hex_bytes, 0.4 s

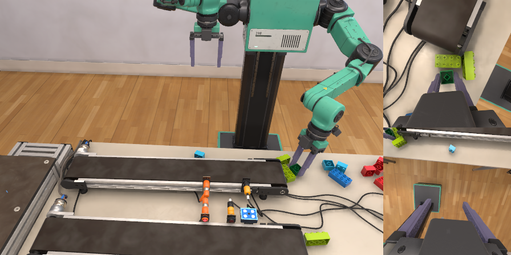R 48 479 943, 0 100 0, -100 0 7, 80. L 351 732 676, -23 97 -11, -44 0 90, 31. Camera 752, 0 63 77, 100 0 0

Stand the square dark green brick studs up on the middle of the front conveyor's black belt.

80F7E67FE8227F781C4007FB7FB7D780981D803BCF
